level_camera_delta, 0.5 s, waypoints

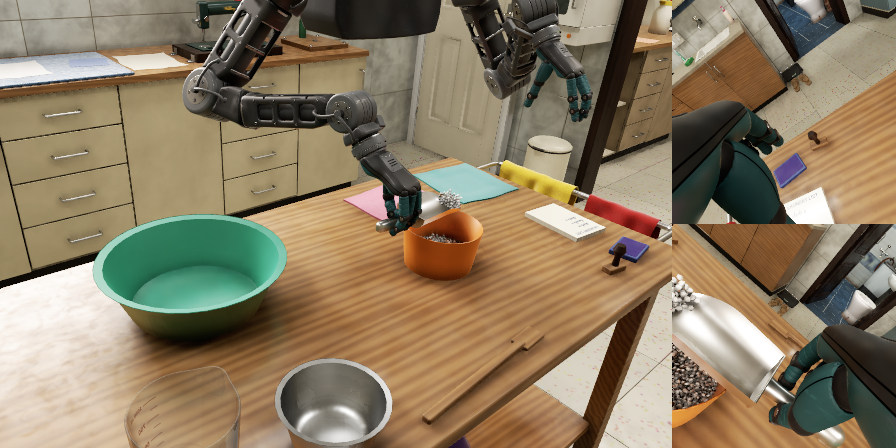R 137 474 913, 3 100 -3, 76 -4 -65, 0, tips 17 43 124, 22 61 123, 6 33 83, -13 58 123. L 484 314 1176, 0 100 0, -64 0 77, 96, tips 15 12 123, 21 -106 124, 4 -106 125, -13 -107 122. Camera 602, 2 47 88, 100 -5 0

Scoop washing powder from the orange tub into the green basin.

R499500500501500500500t497506498i499492497m500504508r501494497 L500500500
